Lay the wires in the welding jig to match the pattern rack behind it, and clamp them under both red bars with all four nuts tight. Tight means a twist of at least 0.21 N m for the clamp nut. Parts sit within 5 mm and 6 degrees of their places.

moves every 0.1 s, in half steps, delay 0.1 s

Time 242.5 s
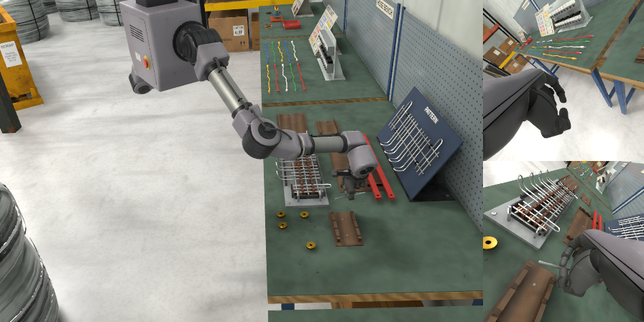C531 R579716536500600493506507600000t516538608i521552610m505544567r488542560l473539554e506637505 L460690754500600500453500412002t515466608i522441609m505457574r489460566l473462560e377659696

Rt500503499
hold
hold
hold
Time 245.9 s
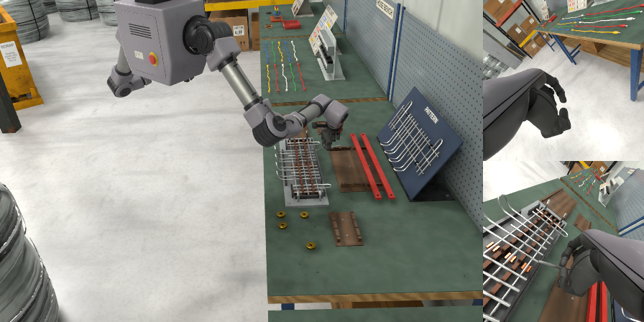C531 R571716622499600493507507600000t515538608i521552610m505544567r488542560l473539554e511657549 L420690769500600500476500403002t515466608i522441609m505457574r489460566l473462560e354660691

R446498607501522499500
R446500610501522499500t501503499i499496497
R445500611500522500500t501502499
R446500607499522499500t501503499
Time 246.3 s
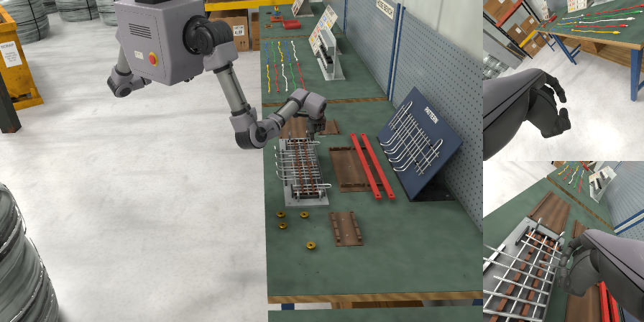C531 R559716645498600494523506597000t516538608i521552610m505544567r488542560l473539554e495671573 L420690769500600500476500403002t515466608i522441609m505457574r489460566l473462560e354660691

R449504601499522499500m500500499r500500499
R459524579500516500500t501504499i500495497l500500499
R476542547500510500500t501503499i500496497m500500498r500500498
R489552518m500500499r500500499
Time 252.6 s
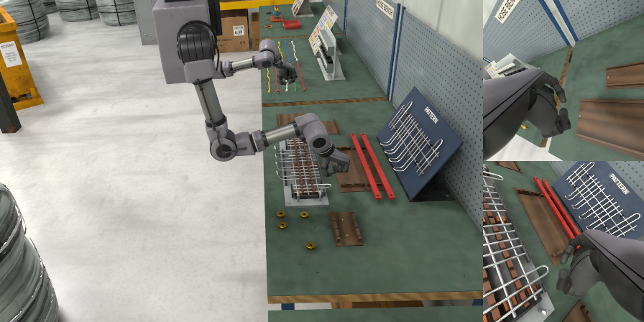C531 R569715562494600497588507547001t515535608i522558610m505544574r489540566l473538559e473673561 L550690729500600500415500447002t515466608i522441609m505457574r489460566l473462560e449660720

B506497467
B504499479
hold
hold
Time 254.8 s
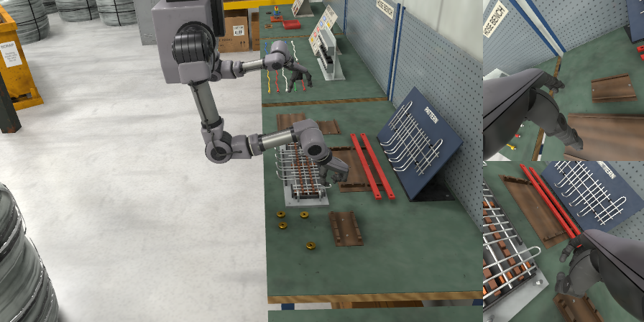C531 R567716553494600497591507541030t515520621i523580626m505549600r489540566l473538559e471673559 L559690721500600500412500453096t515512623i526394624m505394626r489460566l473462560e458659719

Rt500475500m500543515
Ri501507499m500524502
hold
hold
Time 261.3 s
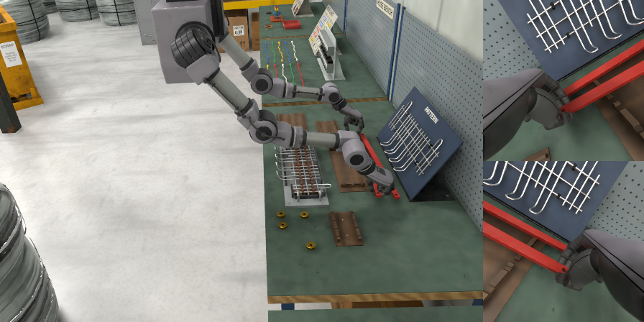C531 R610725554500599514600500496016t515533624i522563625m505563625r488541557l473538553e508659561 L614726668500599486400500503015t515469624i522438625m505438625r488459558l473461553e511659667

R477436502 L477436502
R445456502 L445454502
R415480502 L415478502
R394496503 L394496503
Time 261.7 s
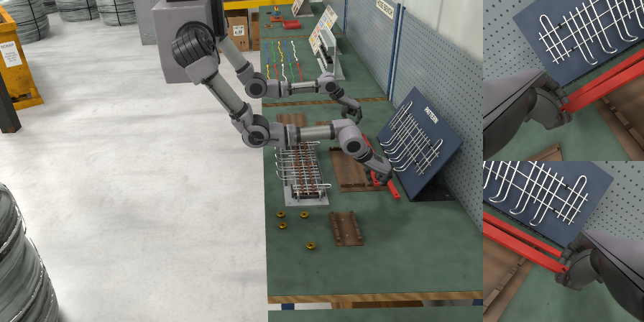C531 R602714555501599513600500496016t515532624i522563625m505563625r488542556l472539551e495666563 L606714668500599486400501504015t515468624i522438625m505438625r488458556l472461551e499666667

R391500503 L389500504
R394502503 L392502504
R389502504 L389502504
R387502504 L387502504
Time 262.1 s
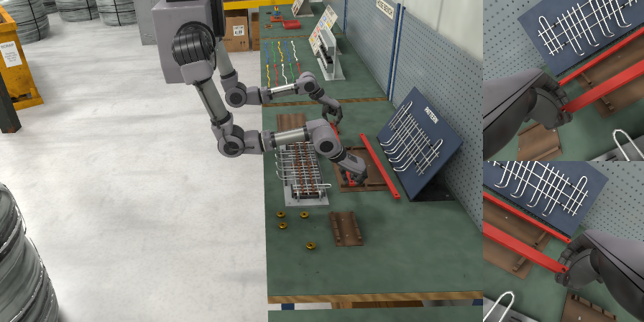C531 R579714555501599513600500496016t515532624i522563625m505563625r488542556l472539551e472673565 L583714668500599486400501504015t515468624i522438625m505438625r488458556l472461551e476673667

R389502504 L389502504
R392502504 L389500504
R392502504 L389502504
R398502505 L398502505
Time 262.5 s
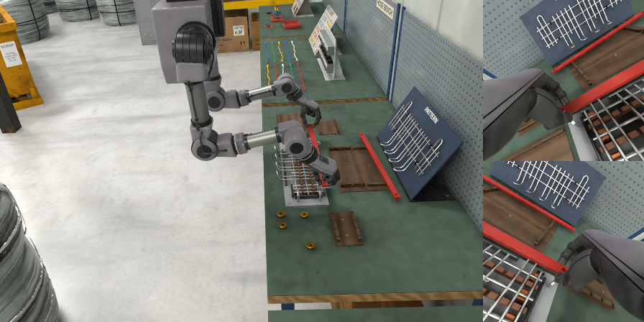C531 R555714556501599513600500496016t515532624i522563625m505563625r488542556l472539551e450673567 L559714669500599486400500504015t515468624i522438625m505438625r488458556l472461551e452673667

R408502504 L408502504
R436512502 L438512503
R467520500 L469520502500498500500
R492514500 L490514501
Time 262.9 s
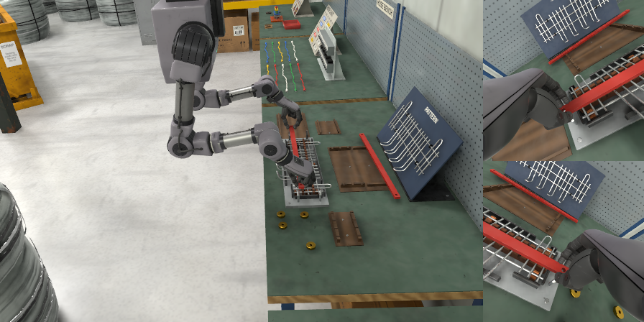C531 R538716556501599514600500496016t515532624i522563625m505563625r488542556l472539551e435671568 L542716670500599486400500504015t515468624i522438625m505438625r488458556l472461551e438671667

R499504499
R500500500 L500500500
hold
hold
hold
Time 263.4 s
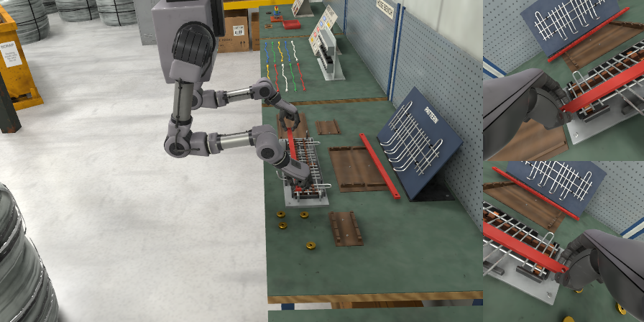C531 R537717556500599514600500496016t515532624i522563625m505563625r488542556l472539551e435671568 L541717670500599486400500503015t515468624i522438625m505438625r488458556l472461551e437670666

R500502500 L501502501
R500506500 L501506501
R500510500 L500510500
R500512500 L500510500
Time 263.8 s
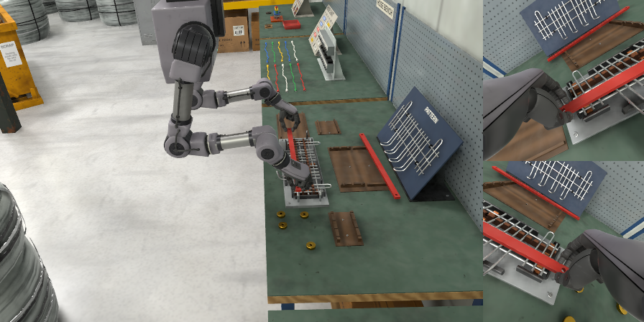C531 R538719556500599514600500496016t515532624i522563625m505563625r488542556l472539551e435671568 L541719670500599486400500503015t515468624i522438625m505438625r488458556l472461551e437670667

R500512500 L500512500
R500510500 L500512500
R500510500 L500510500
R500512500 L500510500
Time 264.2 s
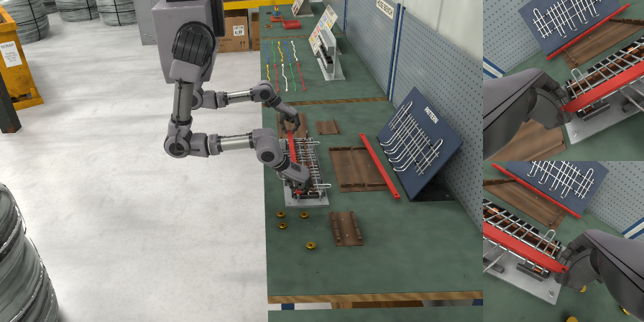C531 R538721556500599514600500496016t515532624i522563625m505563625r488542556l472539551e435671568 L541721670500599486400500503015t515468624i522438625m505438625r488458556l472461551e437670667

R500512500 L500510500
R500510500 L500512500
R501510499 L500512500
R500512500 L500510500
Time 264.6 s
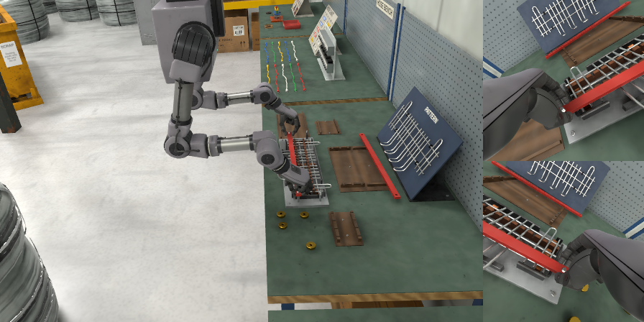C531 R538724556500599514600500496016t515532624i522563625m505563625r488542556l472539551e435671567 L541724670500599486400501503015t515468624i522438625m505438625r488458556l472461551e438670667

R500510500 L500512500
R500510500 L500516500
R500496500 L500492500
hold
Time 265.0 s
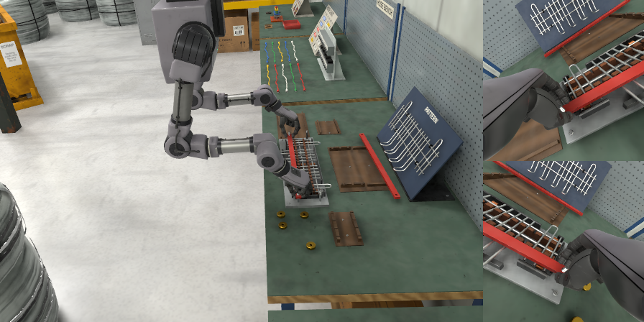C531 R537725556500599514600500496016t515532624i522563625m505563625r488542556l472539551e435671567 L541725670500599486400500503015t515468624i522438625m505438625r488458556l472461551e438670667

hold
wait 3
L500500500
R501500499 L501502499t500486496r500499500l500499499
R500502497 L503506500
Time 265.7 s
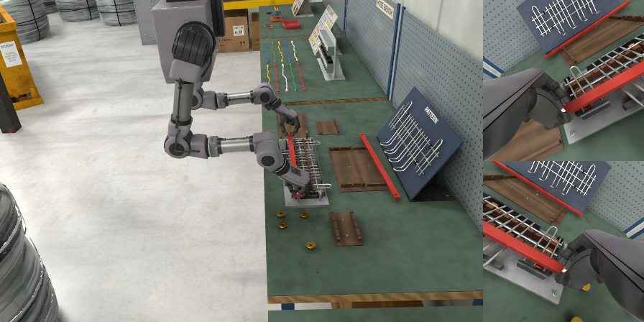C531 R538725556500599514600500496016t515532624i522563625m505563625r488542556l472539551e435671567 L541724670500599486400500503015t515468624i522438625m505438625r488458556l472461551e438670667

R499506499 L503508500
R500506500 L500508500
R500506500 L500508500
R501504499 L500508500
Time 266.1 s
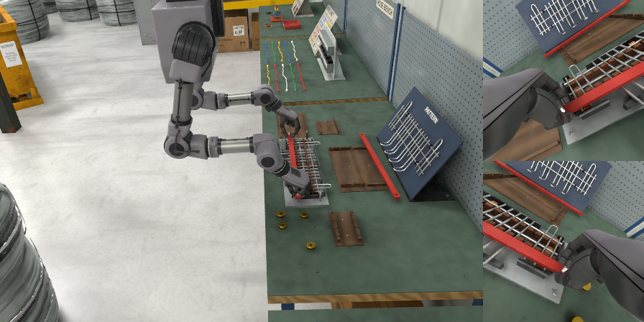C531 R538726556500599514600500496016t515532624i522563625m505563625r488542556l472539551e435671567 L542726670500599486400501503015t514469624i522438625m505438625r488457556l472460550e438671667

hold
R500502500
R500498500 L500500500
hold
L500500500
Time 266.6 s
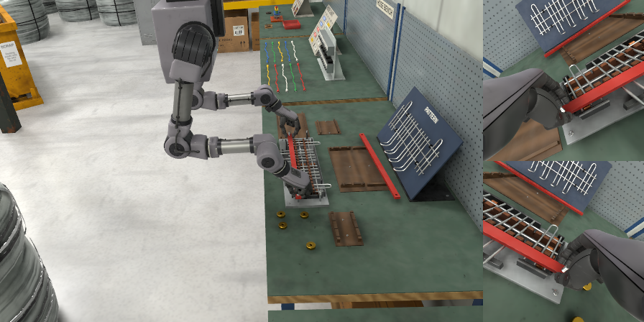C531 R538726556500599514600500496016t515532624i522563625m505563625r488542556l472539551e435671567 L542726670500599486400501503015t514469624i522438625m505438625r488457556l472460550e438671667

hold
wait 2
R500500500t501507498i500496499m500496498r500501500l500501500 L500502500t501492498i500503499m500504499
Rt500501500i500499500m500499500r500501500l500501500 Lt500499500i500501500m500501500
Rt500499500i500501500m500501500r500499500l500499500 Lt500501500i500499500m500499500
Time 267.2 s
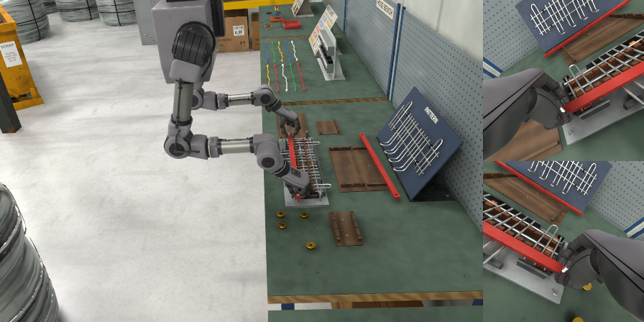C531 R538726556500599514600500496018t515531624i522563625m505563625r488542556l472540551e435671567 L542726670500599486400501503017t515470625i522438625m505438625r488457556l472460550e438671667

Rr500499500l500499500
Rt500500499i500501500m500501500 Lt500501500i500499500m500499500
Rt500499500i500502500m500501500 Li500499500m500499500
Rt500497500i500503500m500503500 Lt500504500i500495500m500495500
Lt500504500r500502504l500502504
Rt500497500r500499503l500500502 Lr500501505l500501504
Rt500498500i500501500m500501500r500499505l500499505 Lr500501505l500501504
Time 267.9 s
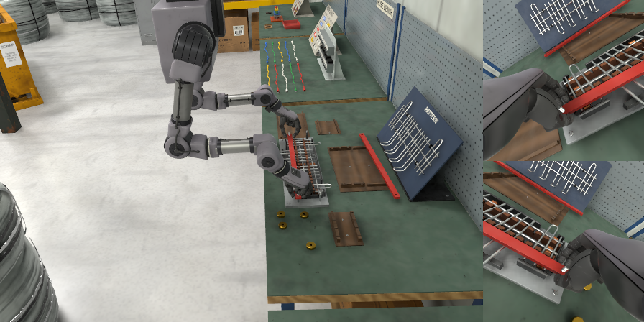C531 R538726556500599514600500496024t515528624i522567625m505567625r488542556l473539551e435671567 L542726670500599486400500503026t514474625i522433625m505433625r488458558l473461552e438671667

Rt500498500i500501500m500501500r500498506l500499506 Lr500501506l500501505
Rr500499506l500499505 Lt501500500
Rr500500505l500500503 Lr500501504l500501504
Rl500500502
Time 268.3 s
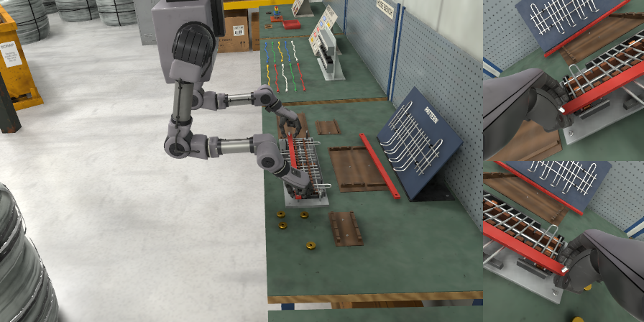C531 R538726556500599514600500496027t515526624i522568625m505568625r489540563l473538558e435671567 L542726670500599486400500503028t515475625i522432625m505432625r489460565l473462558e438671667

hold
hold
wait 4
R500494500 L499492499
R500484500 L499482499
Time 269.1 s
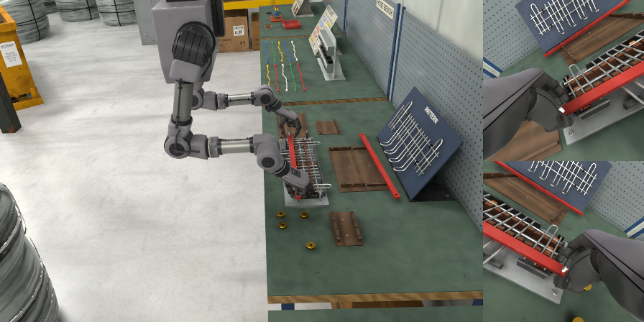C531 R538726556500599514600500496027t515526624i522568625m505568625r489540566l473538559e435671567 L542725670500599486400500503028t515475625i522432625m505432625r489460566l473462559e438671667

R500474500 L500474500
R500468500t500499500i500502500m500501500 L503470500t500501500i500499500m500499500
R500462500 L501464499
R500462500 L500464500i500499500
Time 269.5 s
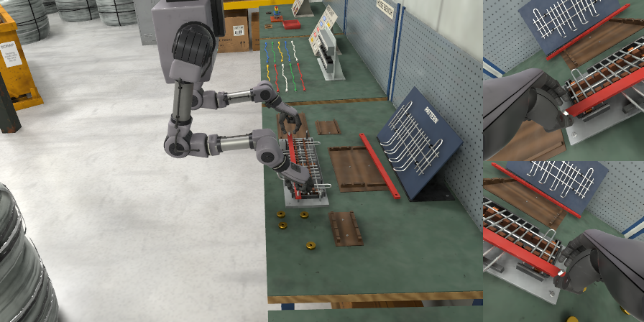C531 R537719556500599514600500496029t515525624i522569625m505569625r489540566l473538559e435670568 L542719669500599486400501503029t515475625i522431625m505431625r489460566l473462559e438670666

R500474500 L499476501
hold
hold
hold
B504500500
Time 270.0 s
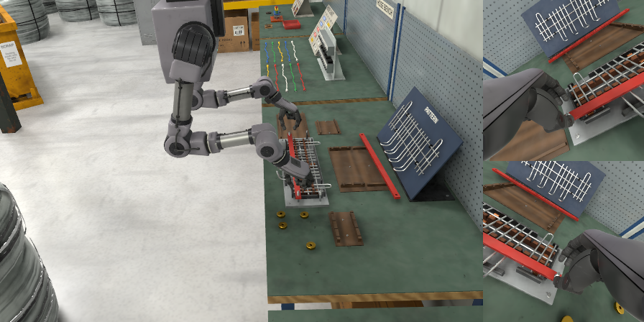C531 R537716556500599514600500496030t515525624i523570625m505569625r489540566l473538559e435670568 L542716669500599486400500503030t515476625i522431625m505431625r489460566l473462559e438670666

B515500501
B525500502
L510496499500500500500 B527501502
L503498500 B516501501
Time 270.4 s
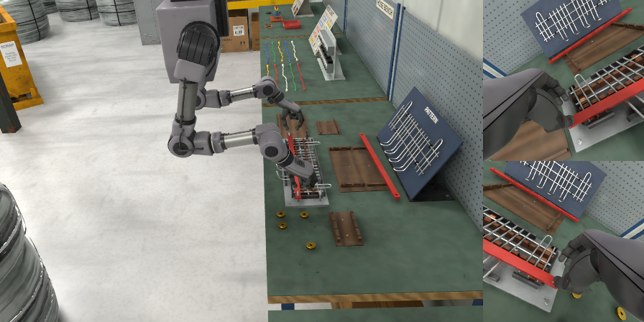C531 R545716556501599514600500497030t515525624i523570625m505569625r489540566l473538559e443670568 L549716670500599486400501503030t515476625i522431625m505431625r489460566l473462559e446670666

R494502500
hold
hold
hold
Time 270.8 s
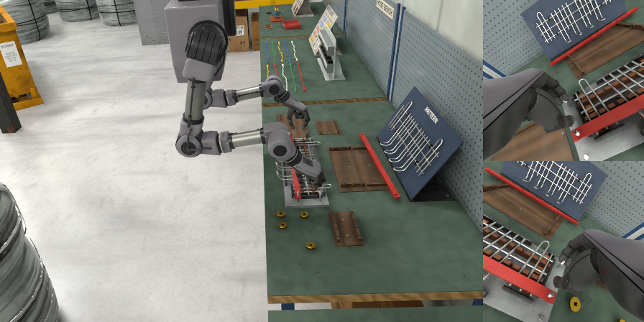C531 R547716556500599514600500497030t515525624i523570625m505569625r489540566l473538559e445671568 L551716670500599486400500503030t515476625i522431625m505431625r489460566l473462559e447670666

hold
hold
R519500496 L520500501
R541500494 L541500503
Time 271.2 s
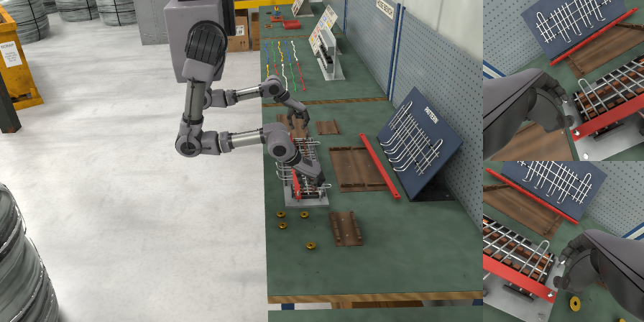C531 R547716556500599514600500497030t515525624i523570625m505569625r489540566l473538559e446671568 L551716670500599486400500503030t515476625i522431625m505431625r489460566l473462559e449671666

R568498491 L566498504
R584498488 L583498505
R600498484 L602498504
R612498483 L613500504
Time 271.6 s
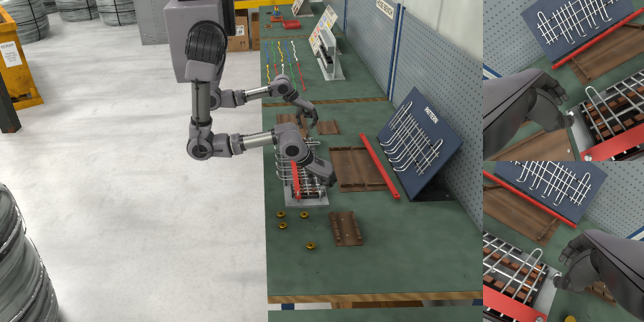C531 R562716554500599514600501497030t515525624i523570625m505569625r489540566l473538559e462674563 L566716671500599486400500503030t515476625i522431625m505431625r489460566l473462559e465674669

R615498483 L617500506
R615498483 L616498507
R612498483 L613498507
R614500482 L614500506
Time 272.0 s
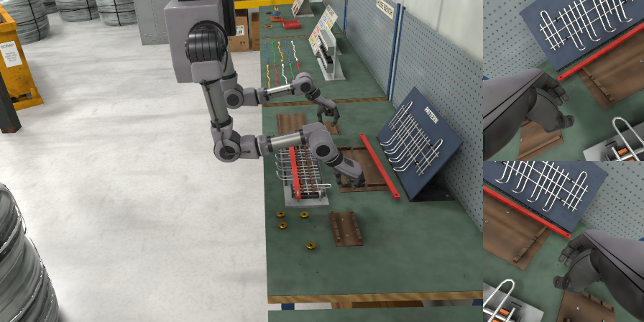C531 R587716551500599514600501497030t515525624i523570625m505569625r489540566l473538559e487672559 L591716672499599486400500503030t515476625i522431625m505431625r489460566l473462559e490672671

R614500484 L616498504
R614498484 L614498506
R604498486500500497500 L604498507
R585502486 L586504505
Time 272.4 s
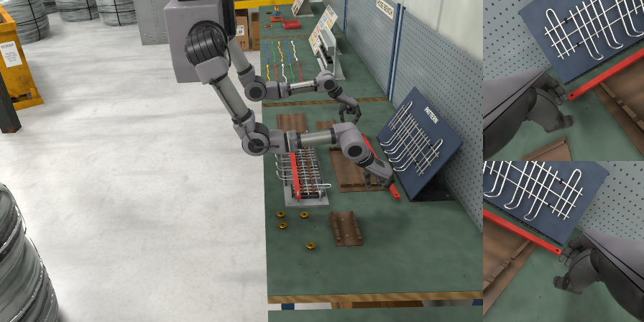C531 R611715548500599514600501497030t515525624i523570625m505569625r489540566l473538559e511663556 L615716674499599486400500503030t515476625i522431625m505431625r489460566l473462559e514663672

R553518492 L554518502
R521526497 L523526501
R501524501 L500524500
L497510500
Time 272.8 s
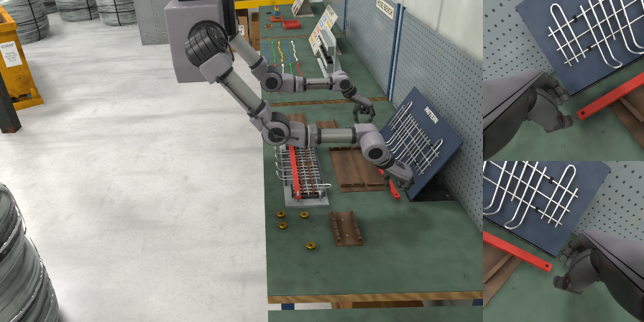C531 R621719546500599514600500497030t515525624i523570625m505569625r489540566l473538559e519657556 L625719675499599486400500503030t515476625i522431625m505431625r489460566l473462559e523658672

hold
R500500500
R499500499
R501488499 L497500500499500496500
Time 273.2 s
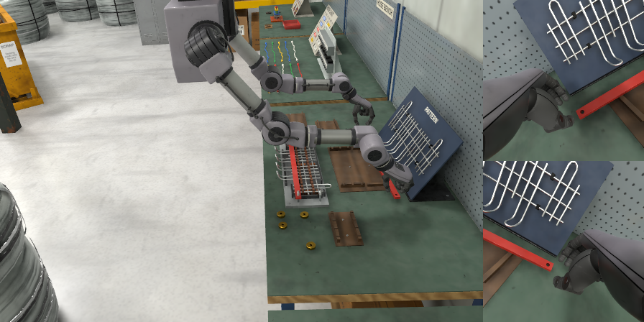C531 R621719546501599514600500497030t515525624i523570625m505569625r489540566l473538559e519657556 L625719674500599486400500503030t515476625i522431625m505431625r489460566l473462559e522658671

R504476499500498497500 L497500500500498492500
R516480499499494484500 L494500500500496489500
R524496499499492476500 L493500498499494484500
R520512501499494482500 L493500501499494484500
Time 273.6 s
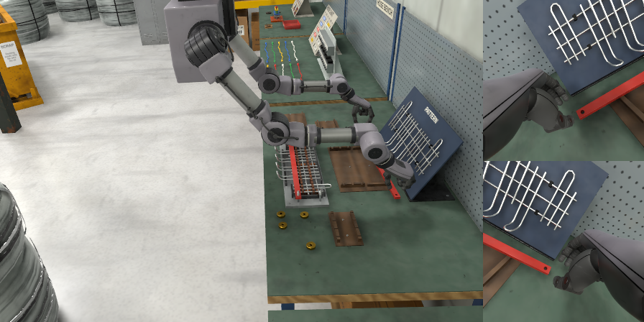C531 R624716546507599514600493500030t515525624i523570625m505569625r489540566l473538559e518658555 L625719674506599486400507501030t515476625i522431625m505431625r489460566l473462559e517661671

R511522500 L493498501500496489500
R503516500500500497500 L497498500500498494500
R501506499
hold
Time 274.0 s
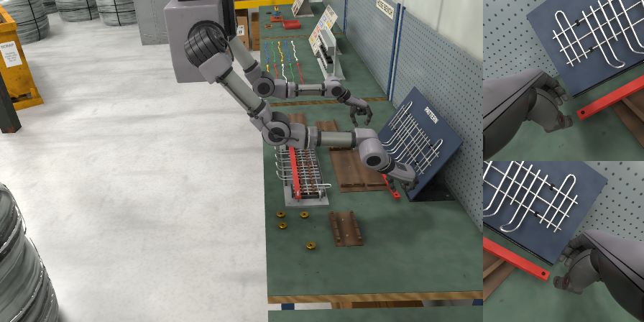C531 R626719546513598514599486501030t515525624i523570625m505569625r489540566l473538559e519657555 L624719674514598487401514498030t515476625i522431625m505431625r489460566l473462559e514663671

hold
R499512517 L502512485
R500526533501498499500 L501526469
R500536538 L500536465
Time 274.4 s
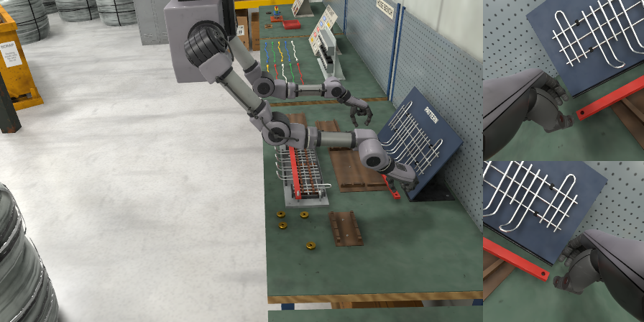C531 R626721548513598514599486502030t515525624i523570625m505569625r489540566l473538559e520657557 L624721672514598486401514498030t515476625i522431625m505431625r489460566l473462559e515663669

R499538531 L498538469
R499532520 L499532482
R500524506 L499524493
R500518500 L500518500
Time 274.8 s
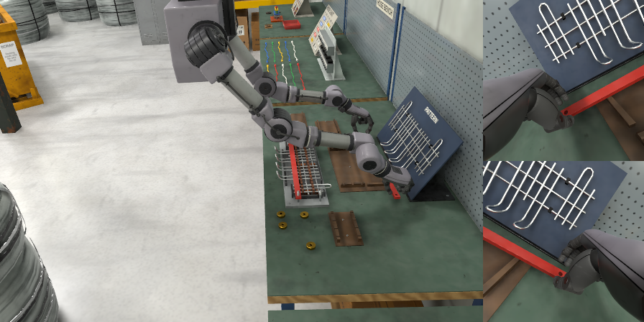C531 R626728554514598515599486502030t515525624i523570625m505569625r489540566l473538559e522655559 L624728667514598487401514498030t515476625i522431625m505431625r489460566l473462559e517661666

R501512499 L501514501
R500506500
hold
hold
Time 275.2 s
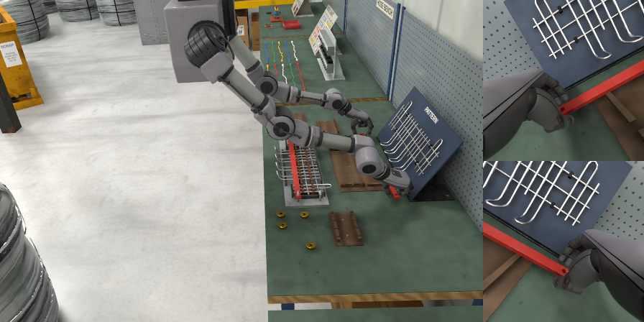C531 R626730554514598515599486502030t515525624i523570625m505569625r489540566l473538559e523654559 L624730667514598486401514498030t515476625i522431625m505431625r489460566l473462559e517661666

Rt500501500m500499500 Lt500497500i500501500m500502500
Rt500504500i500496500m500496500 Lt500494500i500505500m500505500
Lt500494500m500505500
Rt500504500m500496500 Lt500494500i500505500m500505500
